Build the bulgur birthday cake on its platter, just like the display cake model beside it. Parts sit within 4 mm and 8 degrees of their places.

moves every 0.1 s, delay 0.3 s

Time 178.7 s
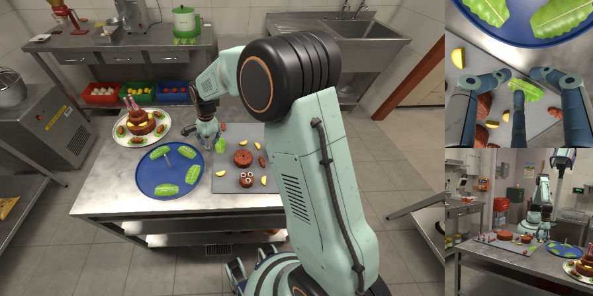C551 R487643374500600498497502600030t500481647i521513646m478513646e519533310 E480552

R511510512t500505500i496498500
R505507506t500505500i496497500
Rt500505500i496497500
Rt500505500i496497500
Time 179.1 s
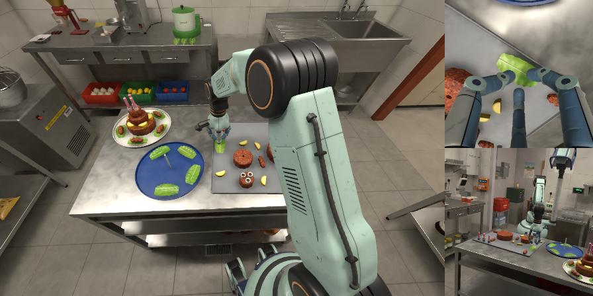C551 R495647382500600499497501600022t500487647i517510646m479512646e521537315 E480552

R500500499501500500500t500505500i496498500
Rt500505500i496498500
Rt500503500i496498500
Ri496497500
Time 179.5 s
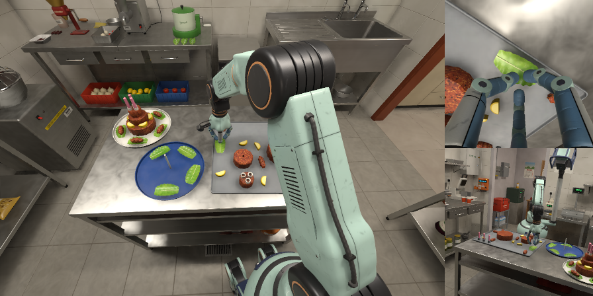C551 R495647383500600500497500600015t500494647i512507646m478513646e522537315 E480552

Ri496497500
Ri495497500
R500503500i494497499
R501510501t500503498i496498497m502498499
